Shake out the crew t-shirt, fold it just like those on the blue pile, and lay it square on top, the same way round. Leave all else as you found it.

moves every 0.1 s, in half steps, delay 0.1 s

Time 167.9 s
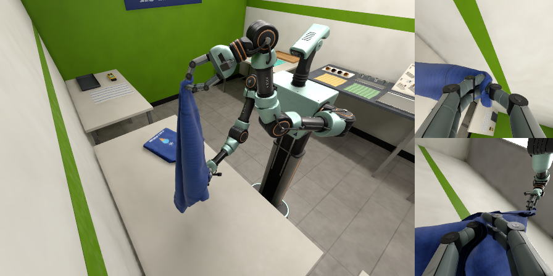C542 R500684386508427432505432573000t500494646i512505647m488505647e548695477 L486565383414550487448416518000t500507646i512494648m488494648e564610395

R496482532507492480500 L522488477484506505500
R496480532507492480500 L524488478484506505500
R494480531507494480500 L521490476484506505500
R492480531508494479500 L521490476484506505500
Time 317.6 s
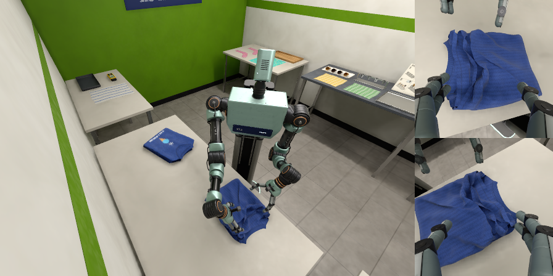C542 R536744366553582523521514403113t500434646i512564647m488564647e514703430 L571743392443582489457483589119t500569645i512432646m488433647e616734466

B520525500
B516519501
hold
hold
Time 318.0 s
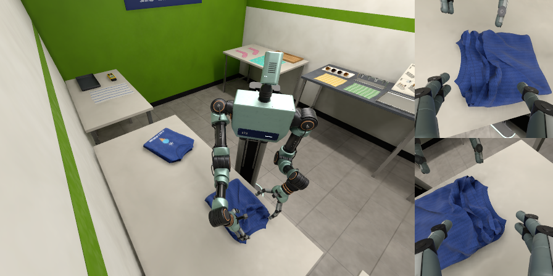C542 R545745355552582524521515403113t500434646i512564647m488564647e520703422 L580744381443581489457482588119t500569645i512432646m488433647e622734458

hold
hold
hold
hold
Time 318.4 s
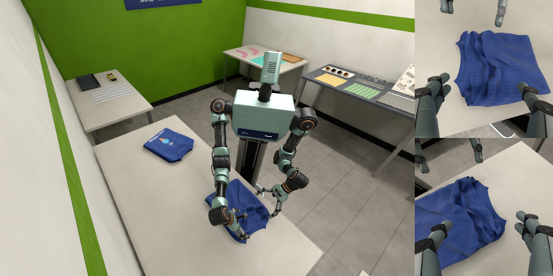C542 R542744358553582523521513403113t500434646i512564647m488564647e519703423 L577743384443582488457483589119t500569645i512432646m488433647e621733459

hold
hold
R497496507
hold
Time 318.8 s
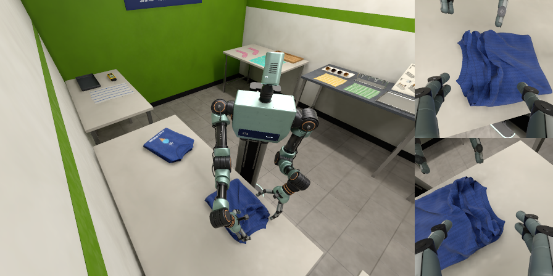C542 R543744356553582523521514403113t500434646i512564647m488564647e520703422 L578743383443582489457482589119t500569645i512432646m488433647e622734459

hold
R500508500e497506497 L500508500e501510496
R500522502e500522498 L500524500e501526496
R500540502e500538498 L500540502e502540498
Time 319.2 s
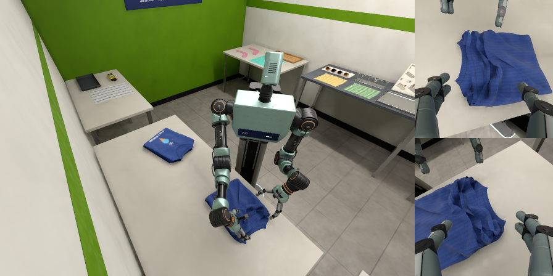C542 R543745356553582523521514403113t500434646i512564647m488564647e520703422 L578744383443582489457482589119t500569645i512432646m488433647e622734459

R500548502e500542498 L500548502e502546500
R500548502e498544498 L500550502e502546500
R498540502e500542498 L500542502e499544496
R499524504e500532498 L500524502e497534495
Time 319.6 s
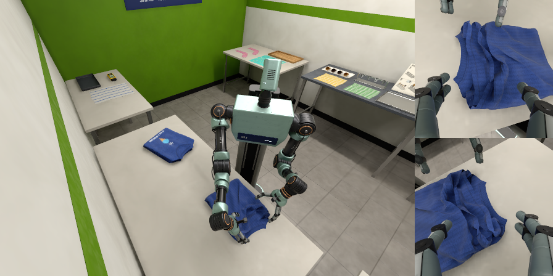C542 R543754356553582523521514403113t500434646i512564647m488564647e519712422 L578754383443582489457482589119t500569645i512432646m488433647e622743459

hold
hold
R502498502
hold
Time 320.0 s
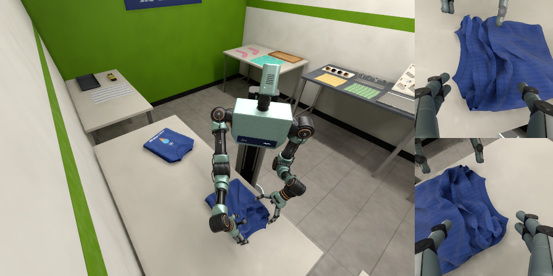C542 R543757357553582523521514403113t500434646i512564647m488564647e520716422 L578757383443582489457482589119t500569645i512432646m488433647e622747459

hold
R500502498t500502500 L500506500t500497501i500502501m500502501
R501506496t500509501i500495501m500495501 L502512500498500498500t500493501i500505501m500505501
R501508494t500504500i500498500m500498500 L502516500496500499500t500497500i500501500m500501500
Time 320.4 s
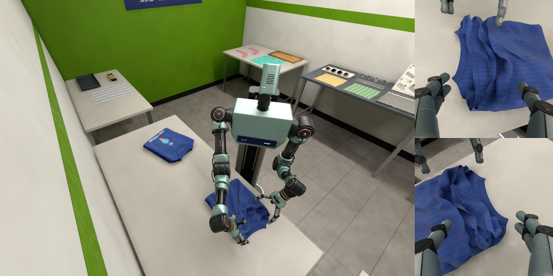C542 R544758356553582523521514403112t500434646i512564647m488564647e520716422 L578757383443582489457482589118t500568646i512432647m488433647e622747459

R501508494t500508500i500492500m500492500 L502514498496500499500t500490502i500507502m500507502
R501508494t500506500i500497500m500498500 L502514498496500499500t500500499i500502499m500501499
R501508494t500507501i500495501m500495501 L502514498495500497500t500499499i500503499m500503499
R503506493t500497499i500499499m500499499 L502514498t500501499i500502499m500501499
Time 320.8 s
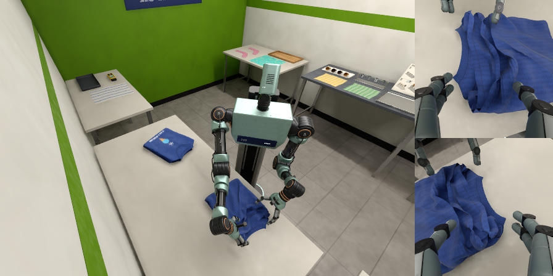C542 R544760354553582524522514403097t500444646i512558647m488558647e519713420 L579761382444582486457486589105t500561646i512438647m488438648e622747461

R503508495498500502500t500504499i500490499m500490499 L502514498498502498500t500498500i500504500m500504500
R502512498t500506499m500491499 L502514500498500498500t500497500i500504500m500504500
R500514500t500506500i500497500m500497500 L502516502t500496500i500504500m500504500
R498514500500500500500t500499500i500498500m500498500 L500514502t500495501i500504501m500504501
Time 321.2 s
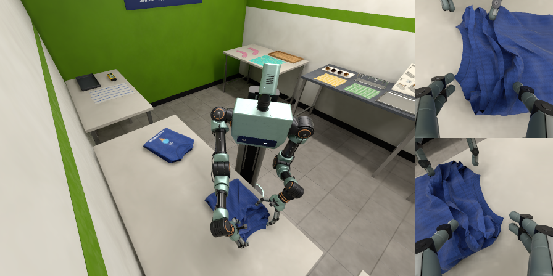C542 R544762353552582523521514403084t500449645i512550646m488550647e519712419 L579764381445582485457488589100t500559646i512442647m488442647e623747463

R500516502t500499500i500497500m500498500 L500514500t500486501i500511501m500510501
R500516500t500501500m500497500 L500514500t500501500i500502500m500501500
R500516502t500504500i500497500m500497500 L500514502t500494500i500507500m500506500
R500508500t500503500i500498500 L502510500t500504499i500497499m500498499
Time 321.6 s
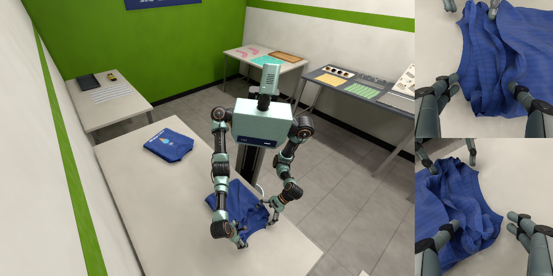C542 R544766353552582523522514403082t500449646i512548646m488548647e518711418 L579768381445582485457488589088t500553647i512448647m488448647e624747463

R500504502t500511500i500492500m500492500 Lt500497500i500504500m500503500
R500500500t500501500i500499500m500499500 L502502498t500487500i500511500m500511500
R500500500t500509500i500492500m500492500 L503502497t500483499i500515499m500513499
R500500498t500499500i500501500m500501500 L503502497t500481498i500516499m500517499
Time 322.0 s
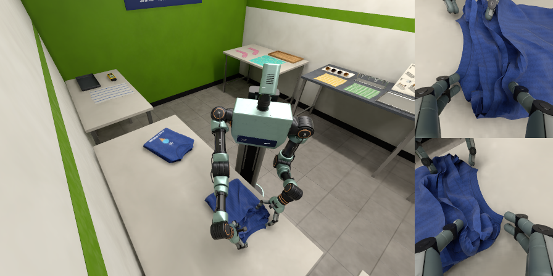C542 R544767352552582523522514403070t500456646i512543647m488543647e518710418 L579768380445582485457488589082t500550646i512452647m488450647e624747463

R500500500t500502500i500496500m500496500 L503500497t500505499i500495500m500497500
R502500500t500499500i500502500m500501500 L501498496t500512499m500491500
Rt500501500i500499500m500499500 L501500496t500508500i500496500m500495500
R502500500i500501500m500501500 L502500498t500504500i500497500m500494500
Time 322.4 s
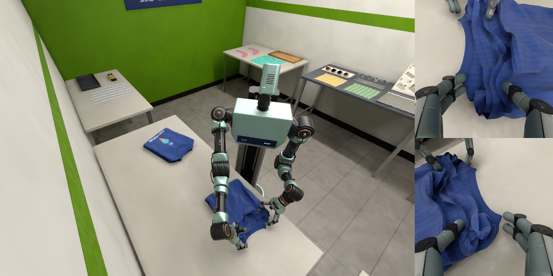C542 R544768352552582523521514403068t500456646i512541647m488541647e518709417 L580769379445582485457488589073t500546645i512456647m488456647e626747462

R500500500t500500499i500499500m500499500 L503502497t500499500i500500499m500499500
R500500500t500504500i500497500m500497500 L503502497t500498500i500501500m500499500
R500500500t500502500i500498500m500498500 L503502495t500495500i500503500m500502500
R500500500t500507500i500495500m500495500 L503502495t500493500i500505500m500505500
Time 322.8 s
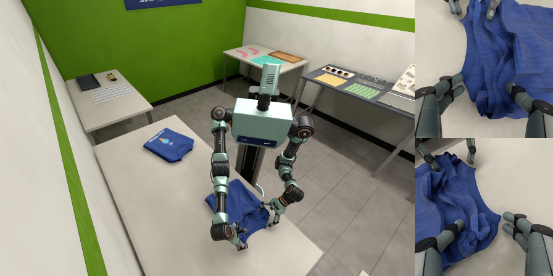C542 R544768351552582523522514403065t500458645i512540647m488540647e517708416 L580769378445582485457488589072t500546645i512456647m488458646e627747461

R500500500t500501500i500499500m500499500 Lt500484499i500512499m500512500
Rm500501500 L502500500t500499500i500501500m500499501
R500500502t500498500m500502500 Lm500496501
Ri500501500 Lt500507501
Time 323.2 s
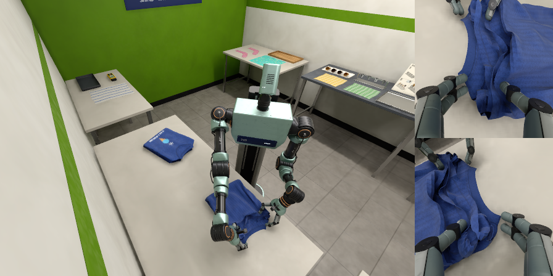C542 R544769351552582523522514403060t500461645i512538647m488538647e517707416 L581769378445582485457488589054t500536645i512464646m488465646e628747460

Rm500503500 Lt500503500m500492500
Lm500493500
L500502500m500493501
Rm500503500 Lm500494501
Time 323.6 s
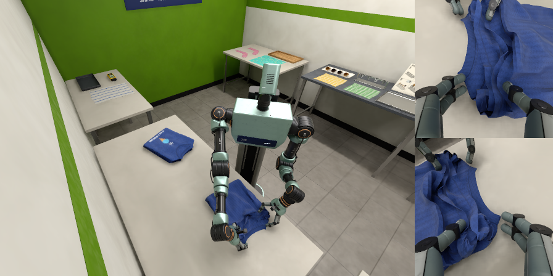C542 R544769351552582523522514403062t500460645i512539647m488538646e517707416 L581769378445582485457488589065t500542645i512460647m488460646e628747460

hold
R501502504500500498500m500503500 L500502500500502500500
R503504503498500498500 L498504500498502500500m500494500
R503504503496500499500m500503501 L498506500498500498500
R503504503494500499500m500504501 L498506500498500498500m500494500
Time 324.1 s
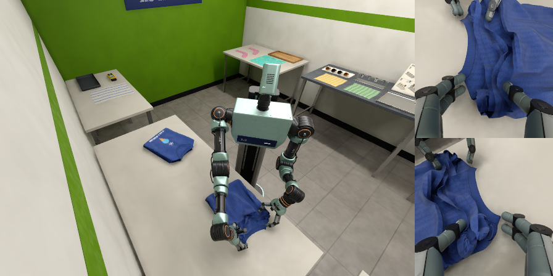C542 R544769351553582521521511403062t500460645i512539647m488538646e517709417 L581769378446582484457490590066t500542645i512460647m488459646e627747461

R503504503496500499500 L500504500498500498500
R503504503496500499500m500501501 L500504500498500498500m500497501
R501504506t500504500i500497500m500497501 L498506502t500495500i500504500m500503501
R502504508t500510499i500492499m500493500 Lt500488499i500509499m500509500
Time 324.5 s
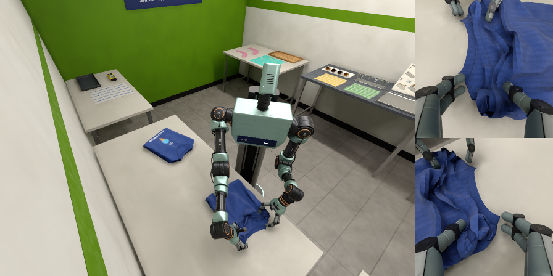C542 R545769351553583518521508403062t500459645i512539647m488538646e518712419 L581769377447583482457492590065t500542645i512460647m488459646e626747462

R502504508t500520496i500485498m500485498 L497504507t500479496i500516497m500516498
R500504508t500522495i500483497m500481497 L495504507t500476495i500518497m500521497
R500504510504500499500t500497501i500501501m500499501 L495504507502500502500t500504501i500498501m500502501
R500502510t500490503i500505502m500505502 L497502507t500511503i500494502m500496502
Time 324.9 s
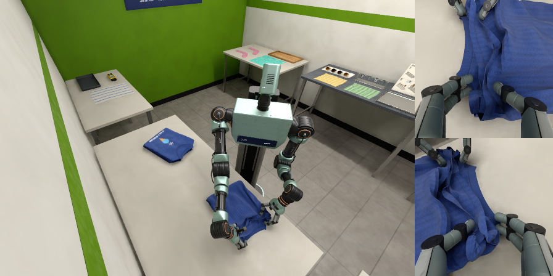C542 R545770352553583518521508403029t500478642i512524645m488524645e518714420 L580770378447583482457492590030t500522642i512475645m488475644e625747463

R500500508t500486504i500507502m500509503 L497500507502500502500t500516504m500492503
R500502508502500502500t500494502i500500501m500506502 L497502505t500507502i500500501m500494503
R501504506504500501500t500500501i500499500m500503502 L497504505t500501500i500501500m500497501
R501506506t500509498i500494499m500496500 L497506505502500502500t500490498i500506499m500504500
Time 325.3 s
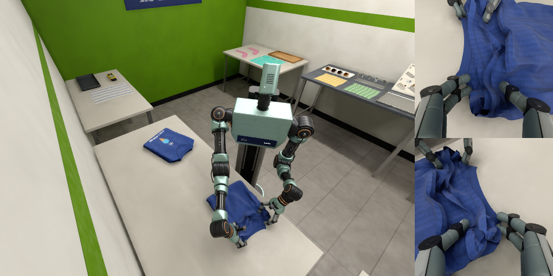C542 R544769353553583519521509403046t500466646i512530647m488528646e518714420 L580769379446582482457491590049t500536646i512469647m488471646e624747463

R502506508t500520495i500487497m500488498 L497506505504500501500t500479494i500513497m500513497
R500506510504498501500t500529489i500479493m500479494 L497506507t500470490i500521494m500522494
R500504510t500527489i500478493m500477493 L495504507504500501500t500472489i500522493m500525493
R500500510504500501500t500516494i500486496m500484496 L495500507t500482493i500516495
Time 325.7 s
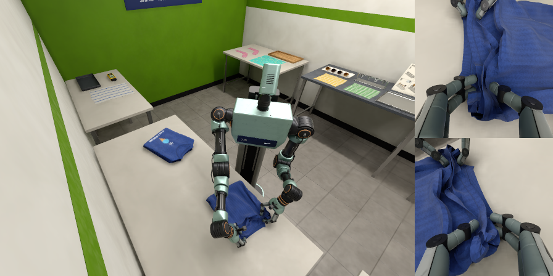C542 R544770353552583521522511403002t500493638i512511641m488512642e519714420 L579770380446583484457489590005t500509638i512487642m488487642e624747464

R500498508504500499500t500503501i500495500m500493499 L495498505503500503500t500494500i500507500m500509499
R500498508504500499500t500498503i500499502m500497501 L497502507t500499502i500503501m500506500
R501500506t500496503i500502502m500500501 L497504505502502502500t500502503i500500502m500502501
R502504508502500502500t500491505i500506503m500504502 L495504505504502501500t500508505i500495503m500496502
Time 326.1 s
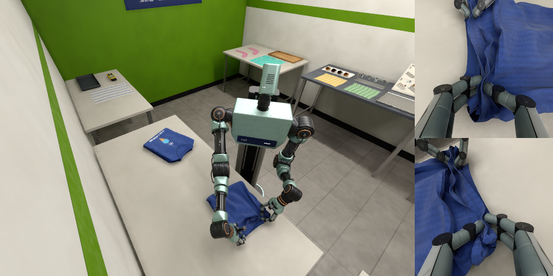C542 R544770354553582523522513403000t500492640i512509643m488510643e518714420 L579770380445582485457487590001t500508640i512490643m488489644e624747464

R502504508t500488505i500509503m500508503 L495506505t500512505i500492503m500492503
R500504508t500492504i500505503m500506503 L495506507t500510505i500495502m500494503
R500506508i500503502m500506504 Lt500507503m500493503
R500506510t500503500i500498500m500503502 L497506507t500500502i500501501m500497504
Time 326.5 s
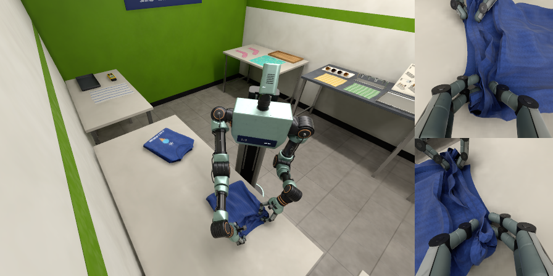C542 R544770355552582523521513403014t500483645i512516646m488512644e519714421 L578770381444582486458486590015t500518645i512484646m488487644e624747463

Rt500513495i500490496m500495499 L497506507t500491497i500506498m500502500
R500508510t500523489i500482492m500486495 L496508509t500480491i500514495m500510497
R498506511t500525486i500479491m500482493 L496508509t500472484i500522490m500520492
R498504511t500519489i500484493m500484494 L496504509t500477487
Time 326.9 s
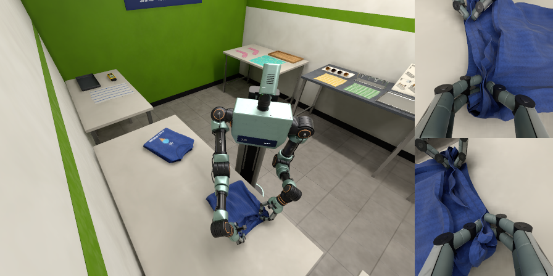C542 R544771356552582523522513403000t500494641i512507643m488508643e519715421 L578770382444582487458486590001t500509642i512491644m488490643e623747464

R498504509 L498504509i500516493m500517493
R500504508t500519489i500485493 L497506507m500518493
R500506510m500484493 L497506507
R498506511 L497506507i500516492m500518492
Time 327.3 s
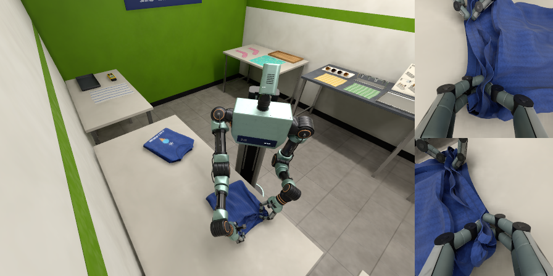C542 R544771357552582523522513403000t500494641i512507643m488507643e519717422 L578770383444582486458486590000t500507641i512493644m488491644e622747465

L497506507t500480488
hold
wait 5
L497508505
hold
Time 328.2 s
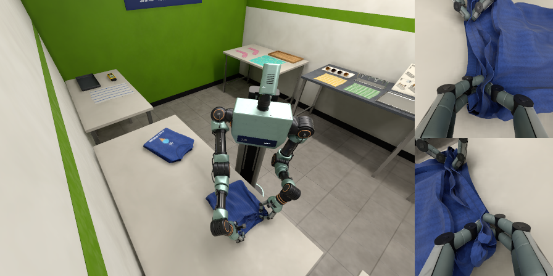C542 R544771357552582523522513403000t500494641i512507643m488507643e519717423 L577770383444582486458486590000t500507641i512493644m488491644e622747466

L499506504
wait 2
R501500504 L501498504
R501492504 L500492502
R500486502 L502486500
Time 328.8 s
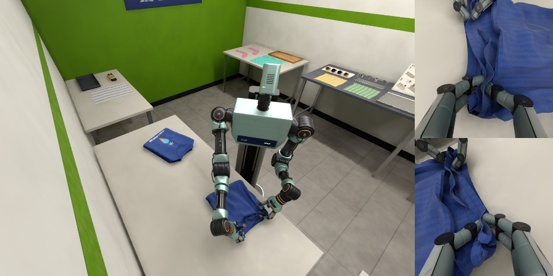C542 R544770357552582523522514403000t500494641i512507643m488507643e519718423 L577770383444582487458486590000t500507641i512493644m488491644e622747466

R500480502t500518491i500486494m500486494 L502482500t500485492i500512495m500514494
R500478500t500512494i500490496m500490496 L502478502t500490496i500508497m500510497
R502480502t500507497i500495498m500494498 L502478500t500494498i500504499m500506498
R502480500t500506498m500495499 L502480500
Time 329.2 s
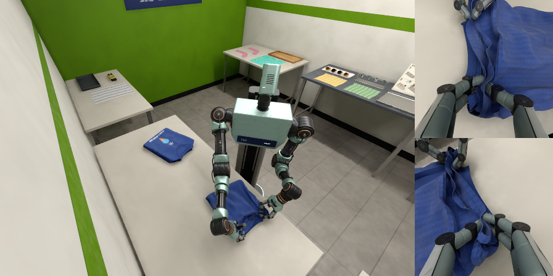C542 R544768357552582524521514403000t500494642i512507644m488507644e520717423 L578767383444582487458486590000t500507642i512493644m488491645e622747465

R500480500i500495498 L504482499t500493497i500506498m500507497
R500480500t500507497i500494498m500494498 L502482500
R500482500m500493498 L502482500
Rt500508497 L502488502t500492497
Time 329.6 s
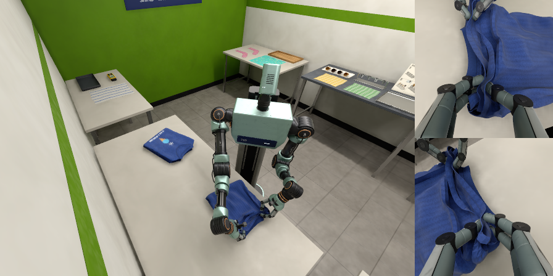C542 R544763357552582524521514403000t500493643i512507645m488508645e520717422 L578763383444582487458486590000t500508643i512493645m488491645e622747462

R500494502
Ri500493497 L500498502
Rt500509496m500492497 Lm500508497
Ri500492497 Li500507497
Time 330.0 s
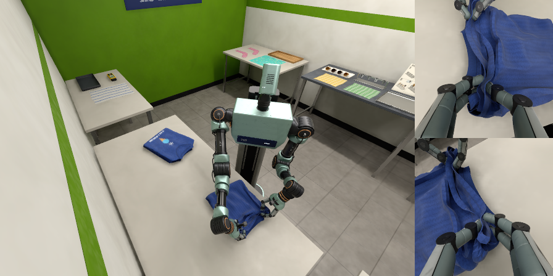C542 R544762357552582523521514403000t500493643i512507645m488508645e520717422 L578762382444582487458486590000t500507643i512492645m488490645e622747462

hold
L500498502
R500492502e497490497 L500492502e500492498
R500478502e497476497 L500478502e500480498
R500460502e499462496 L500462502e500464498
R500448502e500454498 L500448502e497456497
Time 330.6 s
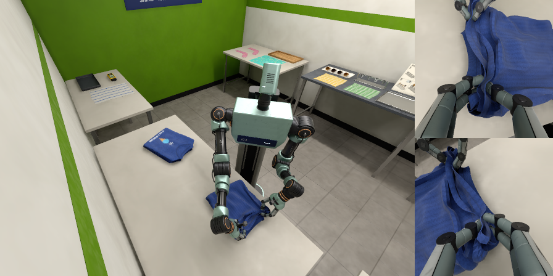C542 R544760356552582524522514403000t500493643i512507645m488507645e520713422 L578759382444582487458486590000t500507643i512492645m488490645e622743462

R500442502e500450498 L500442502e497454495
R501444504e500450498 L500444502e497454495
R501452504e498452498 L500452502e500456498
R500454502e498452498 L500452502e500454498
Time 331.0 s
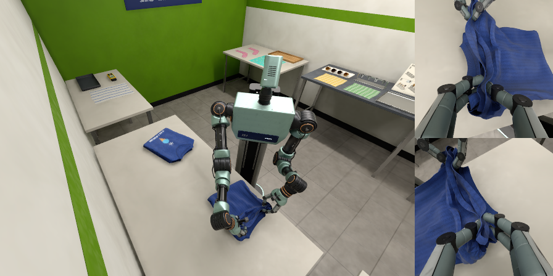C542 R544749357552582524522514403000t500493643i512507645m488507645e520703422 L578749382444582487458486590000t500507643i512492645m488490645e621734461

R498456502e497452497 L500454502e500456498
R498456502e497454497 L500456502e500458498
R500456502e498454498 L500458502e500456500
R500454502e500452498 L500456502e500456498
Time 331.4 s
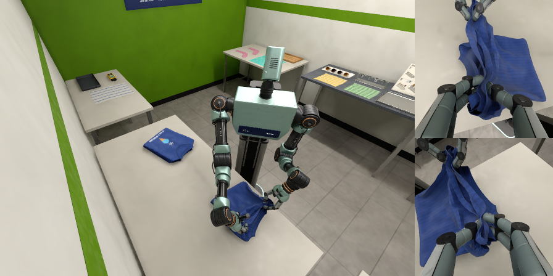C542 R544740356552582524522514403000t500493643i512507645m488507645e520694422 L578739382444582487458486590000t500507643i512492645m488490645e621725461

R500456502e498452498 L500458502e500456500
R501468504e498456498 L500468502e503458503
hold
R499496504
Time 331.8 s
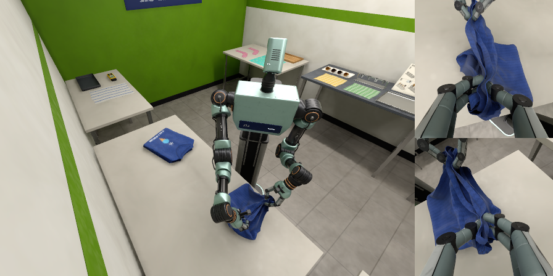C542 R544733356552582524521514403000t500493643i512507645m488507645e520686422 L578732382444582487458486590000t500507643i512492645m488490645e622717462

Lm500509497
hold
Lt500492496
Lt500491496
